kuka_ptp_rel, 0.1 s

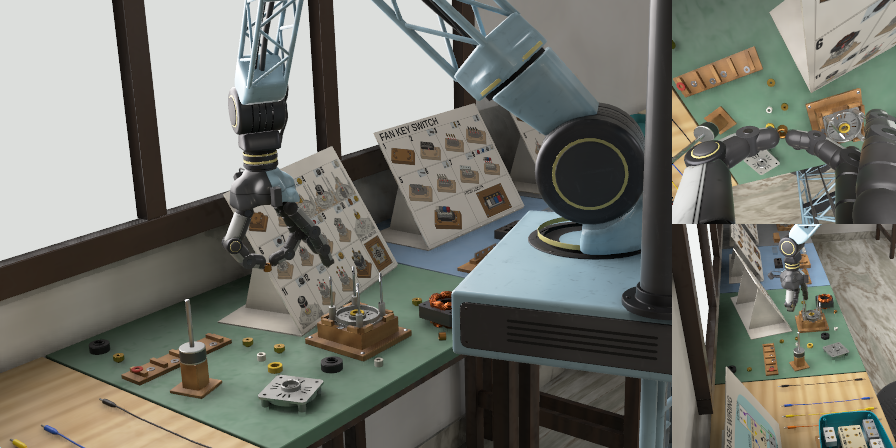R joints -9 40 -33 110 34 39 82, 654 -178 965, 0 0 -100, -60 -80 0, 7, tips 0 -18 158, 30 111 168, 0 12 160, -30 101 173. Torso joints 580. Base. Camera -184 1257 1524, 42 -86 -29, -90 -42 -6

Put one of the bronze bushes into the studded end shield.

PTP_REL {A1 1.20, A2 -0.82, A3 0.44, A4 1.36, A5 -0.43, A6 -0.99, A7 -2.95}
GRIP(0.0)
